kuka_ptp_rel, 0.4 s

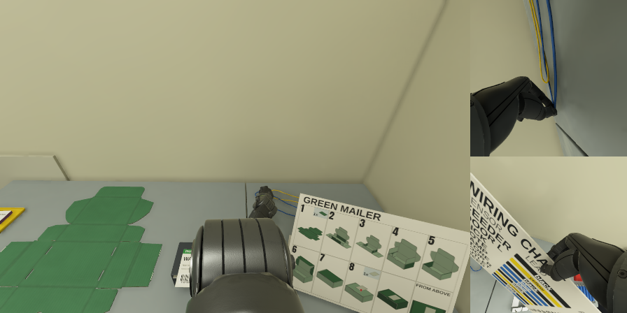R joints 5 126 -26 41 137 -81 -21, 288 -725 1404, -16 11 -98, 83 -52 -19, 0, tips 13 33 104, 18 43 105, 4 43 104, -10 42 102, -23 41 91. L joints -3 21 58 64 -25 -25 -19, 214 761 869, -42 68 -60, -84 -55 -3, 0, tips 13 -35 105, 14 -44 106, 5 -37 56, -8 -34 51, -18 -34 46. Torso joints 873. Base. Head 86 34. Camera 58 87 1562, 6 82 -56, 100 -7 0

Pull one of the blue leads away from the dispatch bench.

R: PTP_REL {A1 0.06, A2 -0.01, A3 -0.04, A4 0.02, A5 -0.01, A6 0.00, A7 -0.01}
L: PTP_REL {A1 -1.78, A2 -0.12, A3 -0.01, A4 1.51, A5 1.86, A6 -0.47, A7 -0.41}
L: SET_middle({middle_x 0.0, middle_y 1.0, middle_z 0.8})
